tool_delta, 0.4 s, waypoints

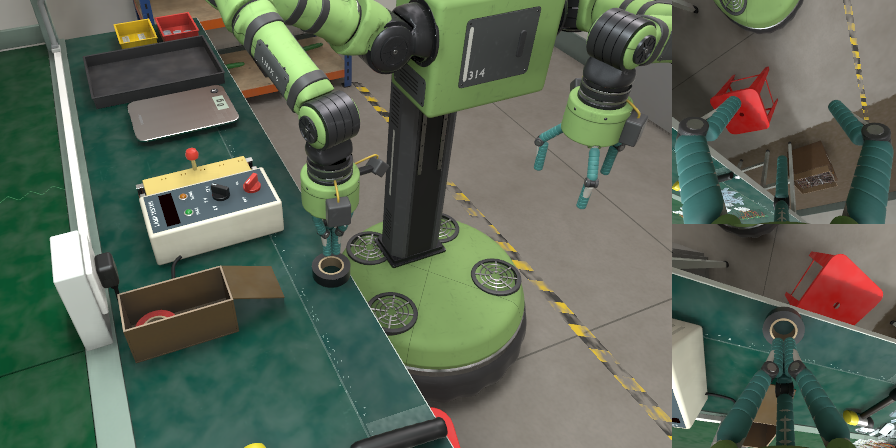R -14 642 661, -1 100 0, 95 1 -30, 2. L 357 560 713, 0 100 0, 92 0 39, 102. Camera 1453, -1 67 74, 100 1 0

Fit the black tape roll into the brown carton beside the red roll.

R500500513500500500498 L500500500500500500500
